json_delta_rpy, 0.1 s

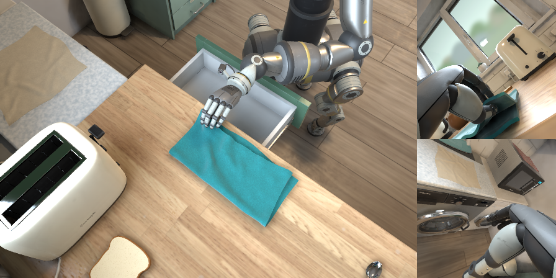R 550 23 1115, 1 0 -100, 100 0 1, 81, tips 13 -10 103, 18 89 104, 3 89 105, -11 90 102, -24 88 86. L 474 553 947, 54 60 -59, -40 -44 -81, 10, tips 13 -28 104, 17 -50 104, 4 -50 105, -11 -50 102, -23 -52 92. Camera 481 965 1696, -1 -43 -90, -99 9 -4

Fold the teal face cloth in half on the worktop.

{"left": {"position": {"x": -2.4, "y": -2.5, "z": 0.1}, "grip": 0.35, "thumb": {"thumb_x": -0.2, "thumb_y": 1.9, "thumb_z": 0.7}, "index": {"index_x": 0.0, "index_y": -1.5, "index_z": 0.6}, "middle": {"middle_x": -0.1, "middle_y": -3.1, "middle_z": 0.0}, "ring": {"ring_x": 0.0, "ring_y": -3.2, "ring_z": 0.0}, "little": {"little_x": 0.0, "little_y": -4.7, "little_z": 0.0}}}
